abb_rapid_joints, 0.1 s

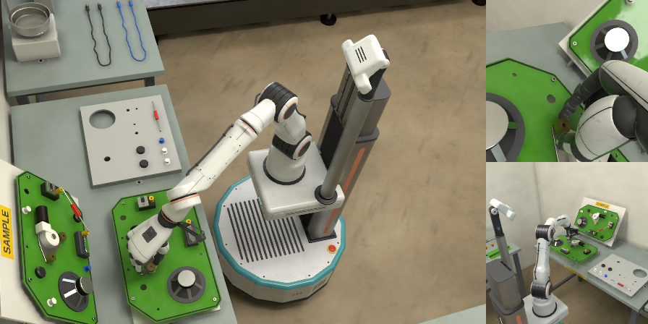R joints -33 20 90 -22 40 9, 643 374 54, 0 0 -100, 93 37 0, 8, tips 15 46 177, 27 87 178, 10 63 98, -14 59 87, -31 57 79. Torso joints 331. Base. Camera 689 1105 1601, -23 -55 -80, -96 26 9
MoveAbsJ [-33.1,19.7,90.0,-22.3,39.8,8.7], vmax, fine, tool0;
g_MoveTo 7.7;
Set_thumb [15.4,45.8,176.6];
Set_index [26.6,86.6,178.1];
Set_middle [9.5,63.0,98.1];
Set_ring [-14.0,58.9,87.1];
Set_little [-30.7,57.1,78.8];
Set_torso [330.6];
Set_base [0.0,0.0,0.0];

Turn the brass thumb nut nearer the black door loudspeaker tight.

MoveAbsJ [-33.1,19.7,89.9,-22.3,39.9,8.7], vmax, fine, tool0;
g_MoveTo 0.0;
Set_thumb [24.9,59.1,172.3];
Set_index [23.7,74.6,174.0];
Set_middle [9.5,63.0,97.4];
Set_ring [-14.1,58.9,87.0];
Set_little [-30.3,57.0,79.0];
Set_base [-0.1,0.0,0.0];
